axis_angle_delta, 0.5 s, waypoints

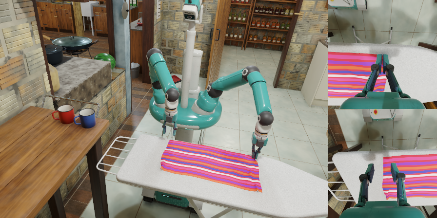R 484 -13 942, 0 0 -100, 0 100 0, 44. L 492 460 896, 0 0 -100, 1 100 0, 2. Camera 1598 198 1737, -85 -19 -50, -24 97 5

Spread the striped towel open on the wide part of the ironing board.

right position: 0.3 0.7 -5.0; rotation: -0.07 -0.93 -0.37 0.2; gripper: 3.4
left position: 0.0 -2.2 1.2; rotation: 0.58 -0.46 0.67 0.7; gripper: 0.0
